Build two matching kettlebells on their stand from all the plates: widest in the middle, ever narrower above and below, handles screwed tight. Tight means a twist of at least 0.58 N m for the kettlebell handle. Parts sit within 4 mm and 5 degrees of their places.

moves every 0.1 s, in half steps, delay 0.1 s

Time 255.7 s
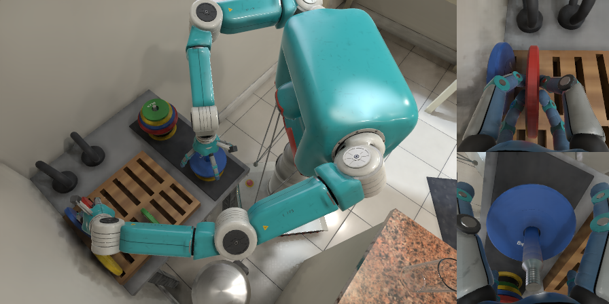C563 R486711356498600498409498459126t500414615i586500615m500586615r414500615e487636426 L407705305446571545508451587017t500515623i515500623m500485623r484500623e508665283

R504420503 L503452501i467501475m499533473r534501474
R505406502e506444506 L501450502t500476484i466500474m500532475r533500475
R505400502 L504446500
R503402501 L505446497
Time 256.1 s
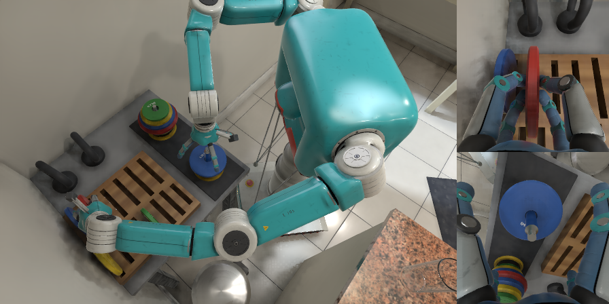C563 R486693356498600497409497459126t500414615i586500615m500586615r414500615e487627428 L407700305447572545508451587017t500515623i515500623m500484623r484500623e508663282

R496422497494500506500 L504436498
R491448496487500514500 L503432501e495482498
R489472497482500517500 L504424503
R489484497477500521500 L504424503
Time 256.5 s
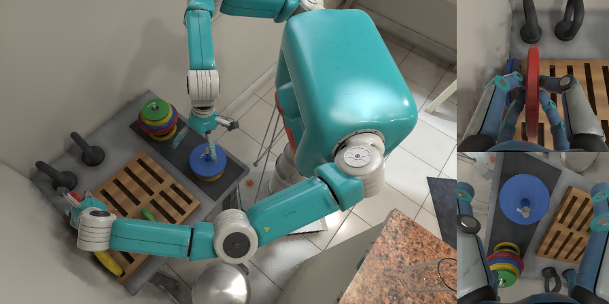C563 R484679355492599491409489460126t500414615i586500615m500586615r414500615e489618431 L406689305446571545508451587017t500515623i515500623m500484623r484500623e507660280

R489490497476500522500 L504422500
R489494497476500522500e498488530 L505422502
R487496498476500522500 L513426507
R486496496476500522500 L525430514
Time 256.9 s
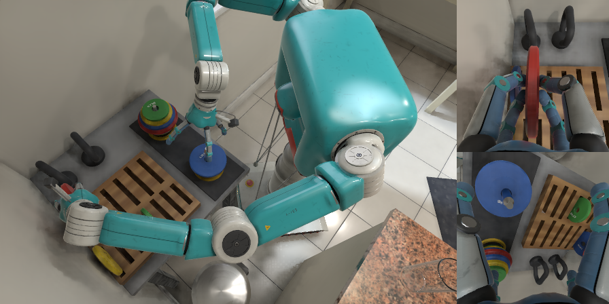C563 R480678353477594473413468464126t500414615i586500615m500586615r414500615e488616437 L407676305446571545508451587017t500515623i515500623m500484623r484500623e506653280

R488498495476500522500 L545446524
R488496495476500522500 L562462530
R486496496476500522500 L570476533
R486496496476500522500 L569478536
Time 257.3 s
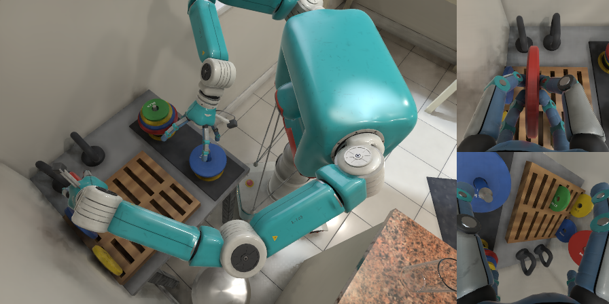C563 R476678352462582457419448471126t500414615i586500615m500586615r414500615e487616443 L416668311446571545508451587017t500514623i515500623m500484623r484500623e510654273

R486496496476500522500 L570478537
R486496496476500522500 L570478537
R486496496476500522500 L569478536
R485498497476500522500 L567480537
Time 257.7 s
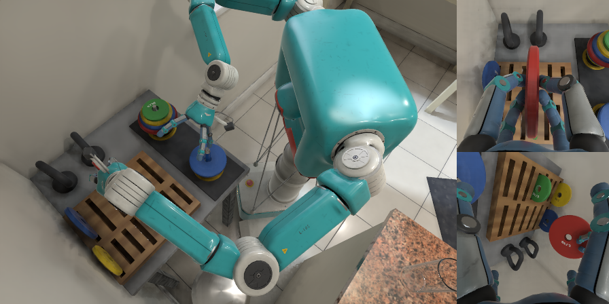C563 R472677350450566443429432482126t500414615i586500615m500586615r414500615e485622448 L430666318446571545508451587017t500514623i515500623m500485623r484500623e516658265

R484498495476500522500e492546515 L567480537
R486496494474500523500 L566478535
R486496494475500525500 L563480532
R486494494477500524500 L557480531
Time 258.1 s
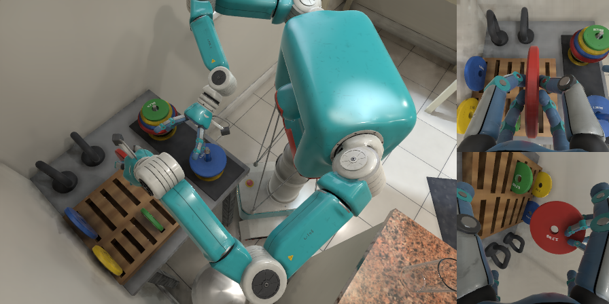C563 R468677349441545433441419497126t500414615i586500615m500586615r414500615e483633451 L444665326446571545508451587016t500514623i515500623m500485623r484500623e520661261

R486496494476500522500 L544482522
R486498494476502522500e502564508 L527484513
R484498495476502522500 L514488504
R486498494476500522500 L507488501
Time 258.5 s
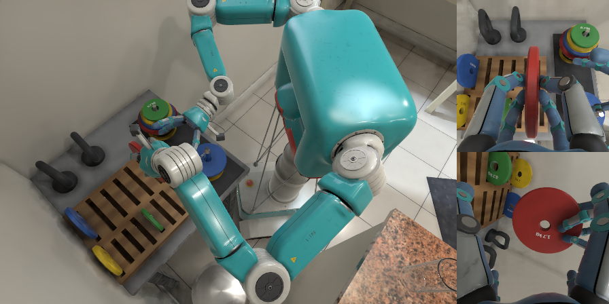C563 R463677347435522427455411513126t500414615i586500615m500586615r414500615e483646454 L451664331446571545508451587016t500514623i515500623m500485623r484500623e522660259

R488498495479498520500
R491496496483500516500
R495496498488500511500e505524497
R499496498493500508500
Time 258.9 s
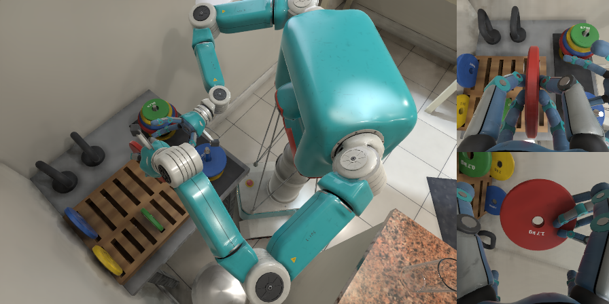C563 R460677346434504425467409525126t500414615i586500615m500586615r414500615e485658455 L451664331446571545508451587016t500514623i515500623m500485623r484500623e522660259

hold
R503498501498500501500
hold
hold
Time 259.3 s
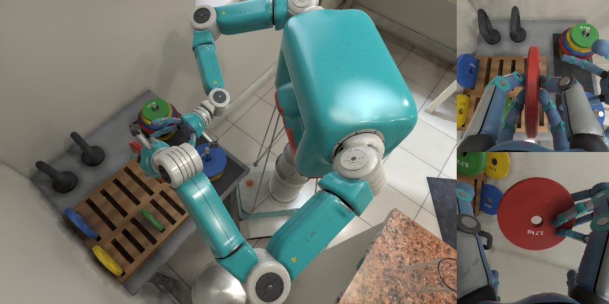C563 R460677346434500425469409528126t500414615i586500615m500586615r414500615e485660454 L451664331446571545508451587016t500514623i515500623m500485623r484500623e522660259

hold
hold
R505494502 L507486501
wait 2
R504494500
hold
